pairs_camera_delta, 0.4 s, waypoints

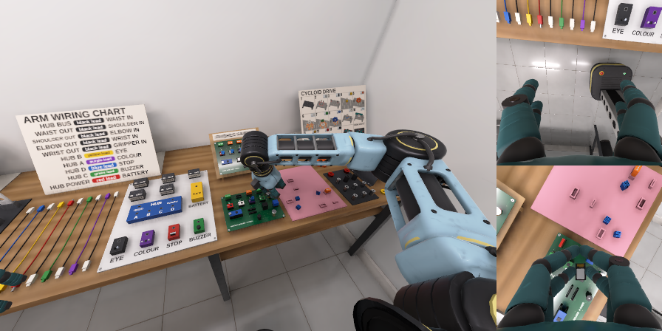R 79 78 566, 29 52 80, 71 44 -54, 0, tips 19 -6 130, 19 7 131, -19 16 132, -19 -12 131. L -435 210 237, 0 77 63, 94 -22 27, 112, tips 19 66 131, 19 -66 131, -19 -66 131, -19 66 131. Base. Camera 1303, 0 -77 -63

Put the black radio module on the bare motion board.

R: position x=-54 y=+33 z=-21 rotation rx=+10.3 ry=+29.6 rz=+4.1 thumb thumb_x=+0 thumb_y=+2 thumb_z=-1 index index_x=+0 index_y=-4 index_z=-2 middle middle_x=+0 middle_y=-7 middle_z=-2 ring ring_x=+0 ring_y=+6 ring_z=-2 | L: position x=-1 y=+1 z=+0 rotation rx=+0.0 ry=+0.1 rz=-0.1 | base forward=+0 left=+0 turn_left=+0.0
